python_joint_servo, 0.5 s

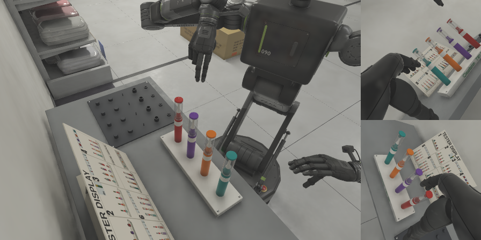R joints 85 55 -48 143 81 -99 62, 328 -163 310, 0 -1 -100, 94 33 0, 96, tips 15 -12 123, 24 106 124, 6 106 125, -10 40 66, -21 39 60. L joints 13 83 -51 111 29 39 19, 387 249 118, 55 -57 -61, -25 58 -77, 96, tips 15 12 123, 21 -105 124, 4 -106 125, -12 -106 122, -27 -103 103. Torso joints 276. Base. Camera 916 159 741, -57 -40 -72, -59 80 2
right.servo_j([1.479, 0.964, -0.841, 2.496, 1.409, -1.735, 1.074])
right.gripper.move(0.096)
right.move_thumb(0.015, -0.012, 0.123)
right.move_index(0.024, 0.106, 0.124)
right.move_middle(0.006, 0.106, 0.125)
right.move_ring(-0.010, 0.040, 0.066)
right.move_little(-0.021, 0.039, 0.060)
left.servo_j([0.233, 1.442, -0.888, 1.931, 0.508, 0.672, 0.329])
left.gripper.move(0.096)
left.move_thumb(0.015, 0.012, 0.123)
left.move_index(0.021, -0.105, 0.124)
left.move_middle(0.004, -0.106, 0.125)
left.move_ring(-0.012, -0.106, 0.122)
left.move_little(-0.027, -0.103, 0.103)
torso.move(0.276)
base.move(0.000, 0.000, 0.000)

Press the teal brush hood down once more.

finish()
